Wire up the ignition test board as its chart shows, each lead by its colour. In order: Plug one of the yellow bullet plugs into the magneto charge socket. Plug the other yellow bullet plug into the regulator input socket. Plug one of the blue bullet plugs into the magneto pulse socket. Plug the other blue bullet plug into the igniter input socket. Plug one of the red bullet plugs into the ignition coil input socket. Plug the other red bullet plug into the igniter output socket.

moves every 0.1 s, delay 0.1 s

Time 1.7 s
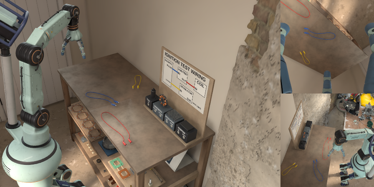C536 R400699632500600500431500572142t500418647i571541647m429541647e360665561

hold
R500502500
R500508500e500507500
R500515500e501515500
R499520500e501520500
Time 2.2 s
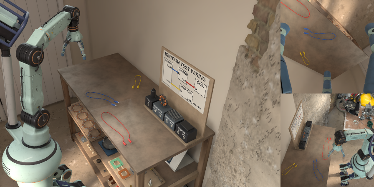C536 R401702632500600500431500572142t500418647i571541647m429541647e360666560

R500524500e500520499
R501524500e500519499
R501522500e500519499
R500521500e501520500
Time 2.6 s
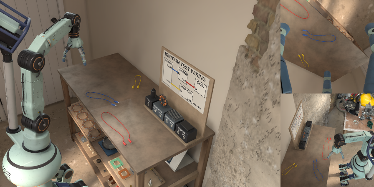C536 R401712632500600500431500572142t500418647i571541647m429541647e360675560

R500521500e501520500
R500521500e501520500
R500521501e502520500
R500521501e502521500
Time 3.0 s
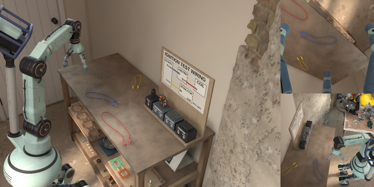C536 R401721632500600500431500572142t500418647i571541647m429541647e361684560

R500519500e502521500
R500519499e502521500
R500516499e503521500
R499510500e503519501
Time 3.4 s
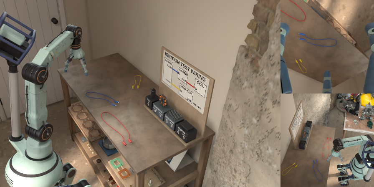C536 R401731632500600500431500572142t500418647i571541647m429541647e362695559

hold
hold
hold
hold
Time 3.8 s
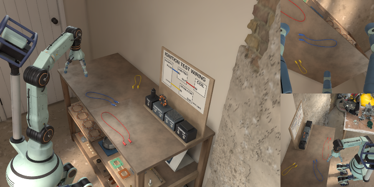C536 R400731632500600500431500572142t500418647i571541647m429541647e362698560

hold
B501499498
B505493489
B512485475
R503501499 B518477462
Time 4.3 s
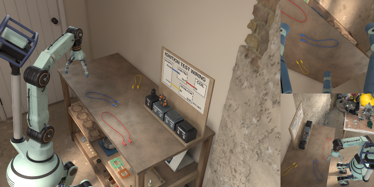C536 R404731631500600500433500574142t500418647i571541647m429541647e363698559

B521473456
B521473456
B517478464
B511487478
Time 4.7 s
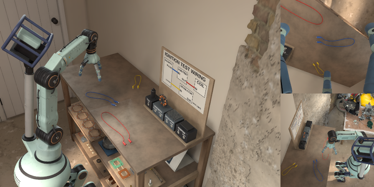C536 R428732622500600500442500582142t500418647i571541647m429541647e377698556

hold
hold
hold
hold
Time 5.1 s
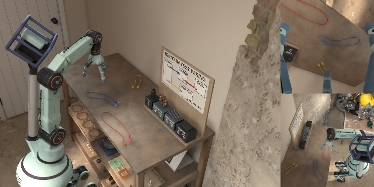C536 R431731620500600500444500583142t500418647i571541647m429541647e381698555

hold
hold
hold
R501502502500501500500t500509500i492495500m508495500
R503504505501503501500t500512500i490494500m510494500
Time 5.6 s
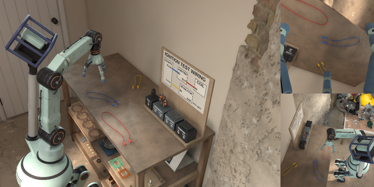C536 R431732620500600500445500583142t500418647i571541647m429541647e381698555

R507508509502505502500t500511500i490495500m510495500
R510513513503508503500t500508499i491495499m509495499
R513517518503511504500t500506500i491495500m509495500
R517520522504513505500t500505500i491494500m509494500
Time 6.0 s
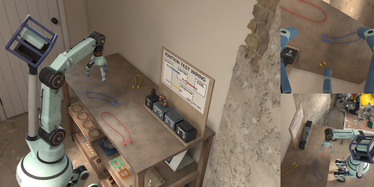C536 R435737626496600504455495589114t500434647i556532647m444532647e384698560

R519523525505515505500t500506500i490494500m510494500
R521526527506516505500t500507500i490494500m510494500
R521526528506517505500t500508500i490495500m510495500
R521526529506517506500t500508500i490494500m510494500
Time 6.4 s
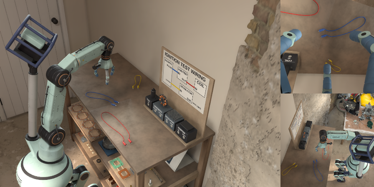C536 R444748638490599513479485596091t500441647i544526647m456526647e391701568

R521526528506517506500t500508500i490494500m510494500
R522527528506517506500t500508500i490494500m510494500
R521527527506517505500t500509500i489494500m511494500
R521526527506517505500t500511500i489494500m511494500
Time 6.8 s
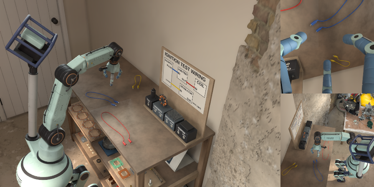C536 R453759650485596524505476597067t500451647i533519647m467519647e400706575

R521526528506517505500t500512500i489494500m511494500
R522526528506517505500t500512500i490494500m510494500
R521526529506517506500t500512500i495497500m505497500
R521526530507517506500t500513500i496497500m504497500
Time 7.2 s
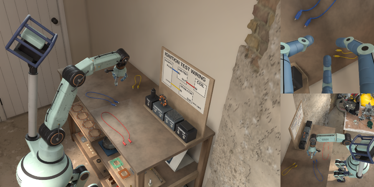C536 R462770663484592535531471590040t500466647i522512647m479512647e408711582

R521527529507518506500i498499500m502499500
R521526527506517505500t500507497i488493495m512493495
R520527527506517505500t500504500i499500500m501500500
R519528528506517505500t500508498i491495496m509495496
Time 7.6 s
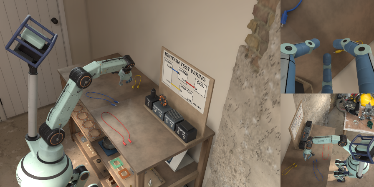C536 R470780674486588545553468578024t500476645i516509645m484509645e413717587

R519526528506517505500t500501501i505503502m495503502
R519525528506517505500i504502501m496502501
R519525526506516505500
R517522524506514504500
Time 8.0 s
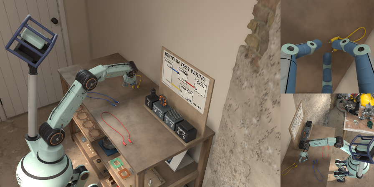C536 R480793687492583556576468557026t500478646i518510646m482510646e421727595

R513517520505512504500
R509513516504510503500
R507509511502507502500
R504505507501504501500
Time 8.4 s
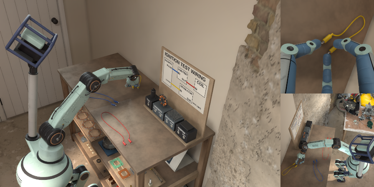C536 R484799694497579561584470544028t500478646i519511646m481511646e424731598

R502503504
hold
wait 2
Ri489494498
Ri483490491
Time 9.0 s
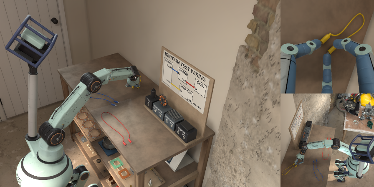C536 R485800696498579561586470542028t500478646i519511646m481511646e424733599

Ri483491490
Ri484491489
Ri486492487
Ri486492487
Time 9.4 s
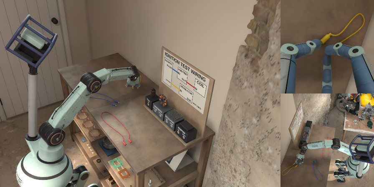C536 R485800696498579561585470542014t500478646i499500636m481511646e424733599

Ri487493486
Ri489493485
Ri492495487
Ri496497489
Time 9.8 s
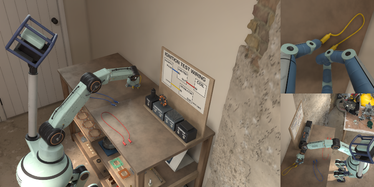C536 R485800696498579561585470542025t500478646i484491619m481511646e424733599

Ri498499491
Ri499500493
Ri500500493
R500501501i500500493
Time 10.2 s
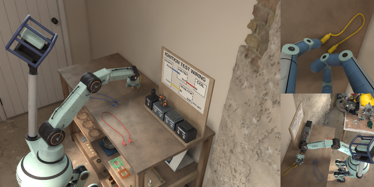C536 R485800696498579561585470542028t500478646i481489608m481511646e424733599

R500502503i500500493
R500505505i501500493
R500508506i501500493
R501510508
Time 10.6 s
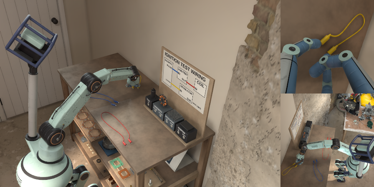C536 R485801697498579561585470542028t500478646i482489599m481511646e425735600

R501512510
R501513510
R500513510
R500511509
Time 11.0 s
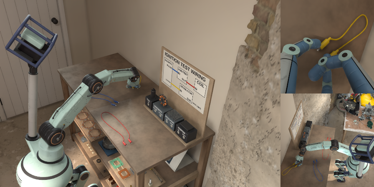C536 R485806701498579561586470542027t500478646i482489595m481511646e427739603

R500508507
R500505504
R500504502
hold
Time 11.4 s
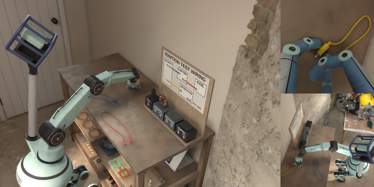C536 R485809704498579561585470542027t500478646i482489595m482511646e427742605

hold
Rt500499501
hold
Rt500490502m508495501
Rt500487499
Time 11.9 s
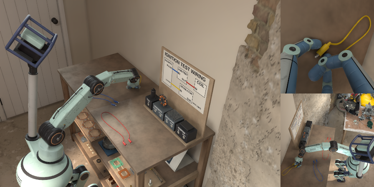C536 R485809704498579561585470542026t500479646i482489595m482511646e427742605

Rm506496501
R499503500500501500500m503497500
hold
R500502500500500500500
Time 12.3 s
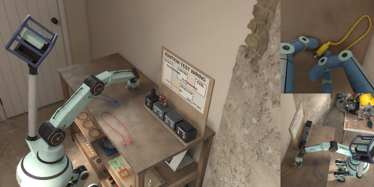C536 R485809704498579561586470542025t500472643i482489595m489507647e427742605

hold
hold
hold
hold
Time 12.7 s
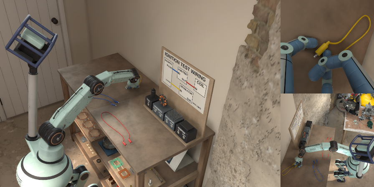C536 R485809704498579562586470542025t500471643i482489595m489506647e427742605

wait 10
R499501499
R499499498
R500496497
R500492497t500495501
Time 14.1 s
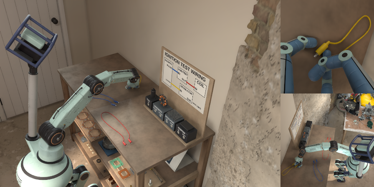C536 R485809704498579561586470542026t500469644i482489595m489506647e427741605

R500489496t500495500
R500489496t500497499
R500492497
R500495498
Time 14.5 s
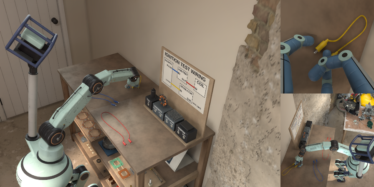C536 R485805702498579561586470542030t500463644i482489595m489505647e426739603

R500497499
hold
hold
hold
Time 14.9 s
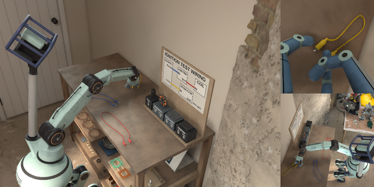C536 R485803701498579561586470542030t500463644i482489595m489505647e426738603

Rt500503498m495504500
Rt500522496m493505500
Rt500522497
Rt500518498
Rt500507499
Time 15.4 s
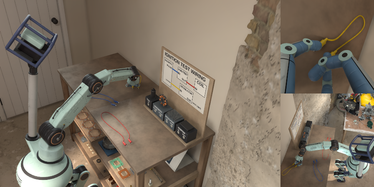C536 R485804701498579561586470542021t500484640i482489595m483510647e426738603

Rt500502500
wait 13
R500500500500501500500t500456509i526515546m508496496
R501500500500502501500t500446506i537522551m499501499
R500499500500504503500t500460502
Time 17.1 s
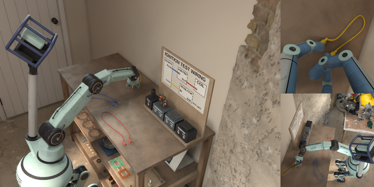C536 R485803701499579561586470541027t500466648i488493619m485509646e426738603

R500500500500507505500t500484498
R500499500500510507500t500497499m497501501
R500499499499512509500t500498500
R500499499499513510500t500501500
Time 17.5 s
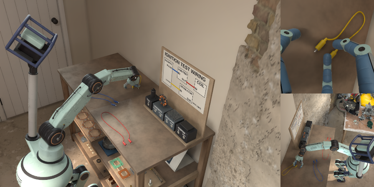C536 R485803701499579561592476532054t500437647i518511646m482511646e426738603

R500499499499514510500t500505499
R500499498499515510500t500511499
R499500498499515510500t500514500
R499500499499515511500t500514500
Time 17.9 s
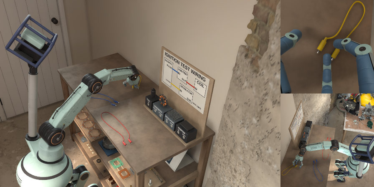C536 R485803701500580560599491512052t500442646i519511646m481511646e425737602

R500499499500515511500t500513500
R500499499500515511500t500512500
R499499498499515511500t500512500
R499499499499514510500t500512500
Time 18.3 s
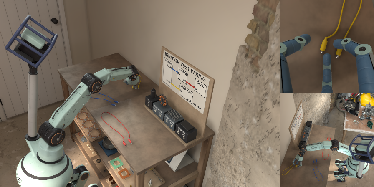C536 R485802700500580560599508489041t500459646i519511646m481511646e425736602

R500499499499514510500t500512500
R500499499499515510500t500512500
R500499499499515511500t500509497i487492494m513493494
R500498499499515511500t500504500i500500501m500501500
